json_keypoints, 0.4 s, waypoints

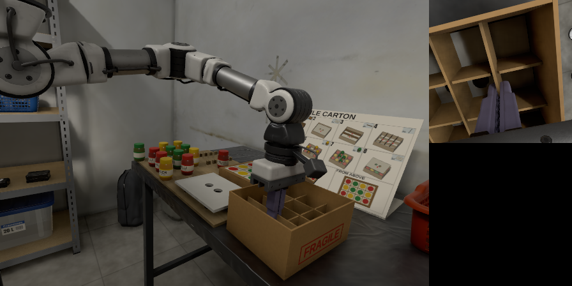R 645 -298 64, 0 0 -100, -100 3 0, 2. Base. Camera 300 -546 302, 58 79 -22, 81 -58 6
{"arm": {"points": [645.2, -298.0, 183.7, 656.0, -298.1, 63.6, 634.0, -297.4, 63.7]}, "base": [0.0, 0.0, 0.000]}

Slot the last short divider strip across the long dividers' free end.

{"arm": {"points": [645.3, -298.7, 175.4, 655.1, -298.7, 55.4, 635.1, -298.1, 55.5]}}
